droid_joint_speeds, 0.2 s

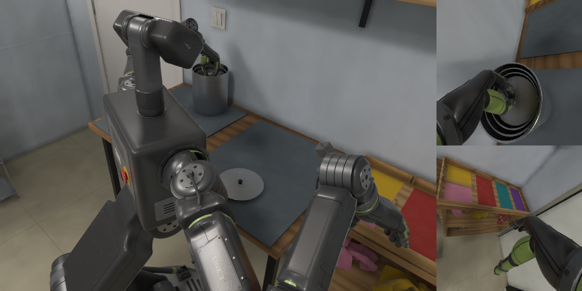R joints 112 105 -77 132 -97 92 -138, 312 -426 1071, 0 0 -100, 96 -29 0, 96, tips 15 -12 123, 21 106 124, 4 106 125, -13 107 122, -28 104 102. L joints 91 74 -81 50 112 -81 -56, 469 590 982, -7 1 -100, -84 54 6, 7, tips 15 -37 123, 23 -59 125, 5 -59 125, -10 -43 56, -22 -42 51. Torso joints 380. Base. Camera -167 -668 1611, 39 71 -59, 88 -47 2

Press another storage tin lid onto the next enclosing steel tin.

[0.00, 0.00, 0.00, 0.00, 0.00, 0.00, 0.00, 0.00, 0.000, 0.000, 0.000, 0.000, 0.000, 0.000, 0.000, 0.000, 0.000, 0.000, 0.000, 0.000, 0.000, 0.000, 0.000, 0.00, 0.00, 0.00, 0.00, 0.00, 0.00, 0.01, 1.00, 0.000, 0.000, 0.000, 0.000, 0.000, 0.000, 0.000, 0.000, 0.000, 0.000, 0.000, 0.000, 0.000, 0.000, 0.000, 0.000, 0.000, 0.000, 0.00]
